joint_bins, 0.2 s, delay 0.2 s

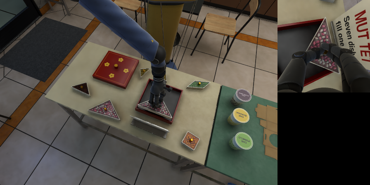R joints 94 26 -129 103 -42 -25 -160, 806 -97 905, 40 7 -92, 72 -64 26, 0, tips 0 -9 174, 15 1 174, -15 19 178. Torso joints 878. Base. Camera 1228 -214 1817, -48 -1 -88, -1 100 0

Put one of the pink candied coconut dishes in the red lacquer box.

126 127 127 126 130 127 126 0 128 128 128 128 128 128 128 128 128 128 128 128 128
